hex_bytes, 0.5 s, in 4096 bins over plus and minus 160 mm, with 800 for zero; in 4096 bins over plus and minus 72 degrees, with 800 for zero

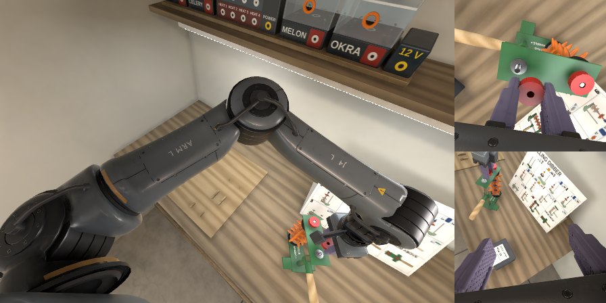R 535 288 -210, -9 69 72, 85 -32 42, 94. L 289 588 120, 0 100 0, 2 0 100, 30. Base. Camera 841, 0 79 61, 100 0 0

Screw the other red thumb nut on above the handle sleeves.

8008008008008008000008017C281A8018057F9CF6800800800
